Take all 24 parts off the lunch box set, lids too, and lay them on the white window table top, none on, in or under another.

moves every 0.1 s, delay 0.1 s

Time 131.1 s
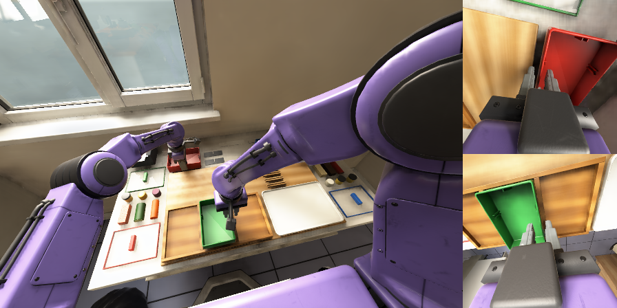C547 R501640305500600500598500520024e537515277 L443653370500600500480500598024e433564294

R501523499 L500465500
R500518500 L500463500
R500515499 L500467499
R500511500 L500477499
R500506500
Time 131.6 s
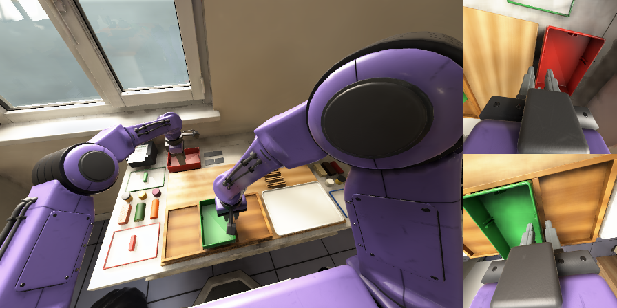C547 R501648305500600500598500520024e532519281 L444641370500600500480500598024e433557292

hold
hold
hold
R500500500500499500476 L496496492500500500540
L491492482500500500540
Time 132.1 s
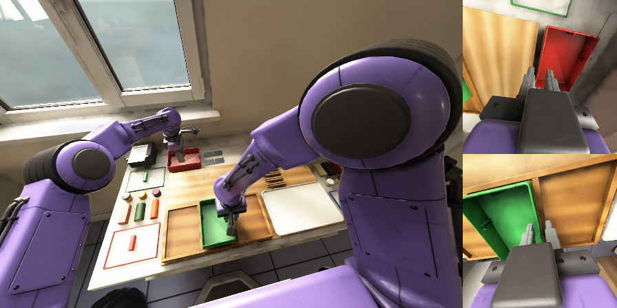C547 R501649305500600500598500520017e532519281 L443639370500600500480500598032e433556291

L486487473500500500540e480463482
R500498499 L483484466500500500531
R500491499 L482482463
R500482501500501500500 L481482462
R502475511500502500500 L481481462
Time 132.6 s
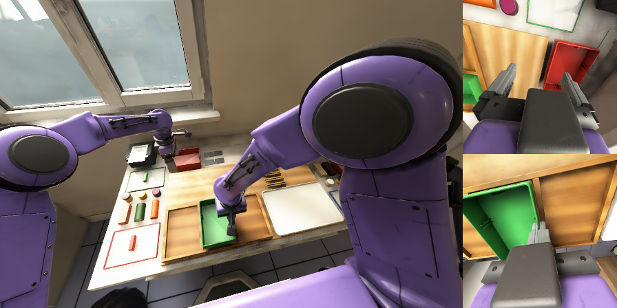C547 R501647305500600500598500521002e533518280 L437634358500600501480499598094e425541284

R505472524500506500500 L481481461
R509476545500516500500 L481481461
R513482564500528500500 L480482462e481472469
R516490577500540500500 L480483462e481474468
R517495583500548500500 L480483462e482476467
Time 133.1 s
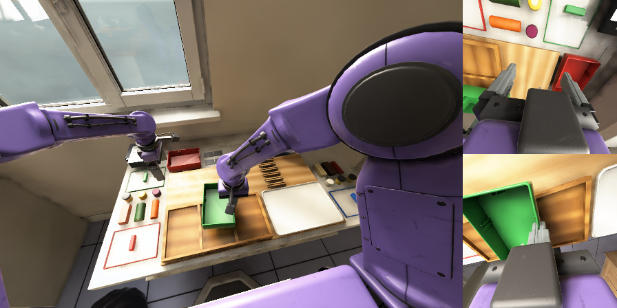C547 R504639321500600499600500497002e538517283 L430626344500600501480499598094e418529272

R517498582501553500500 L480482462e483477466
R517499580501555500500 L481482462e485479466
R517499578501556500500 L482483465e486482467
R516500579501556500500 L484486469e489486471
R516503582501555500500 L489492479e492491481
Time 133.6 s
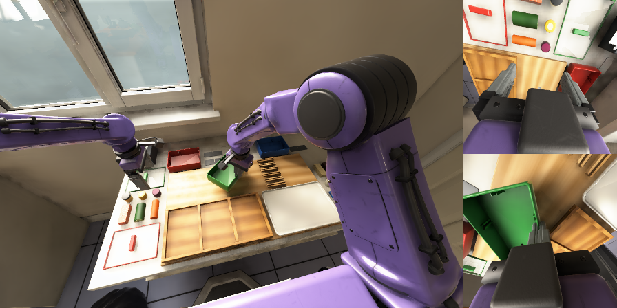C547 R511638352500600499574499433002e535528294 L423620330501600501480499598094e412521259

R517507584501553500500 L493498488e496496490
R516514581501547500500 L497502495e498500498
R515521574501538500500 L499504499
R511530556501525500500
R508535536
